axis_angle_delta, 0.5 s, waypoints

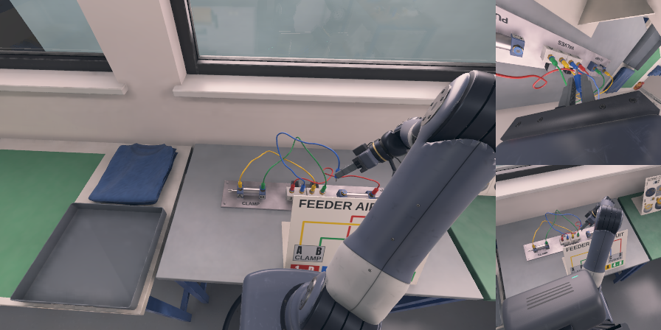R 461 -123 211, -2 58 -81, -69 58 43, 13. Base. Camera 17 157 781, 63 4 -78, 6 -100 0

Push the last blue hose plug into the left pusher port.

position: 2.4 -7.2 -8.7; rotation: 0.12 -0.79 0.60 32.0; gripper: 0.0
base: 0.0 0.0 0.0
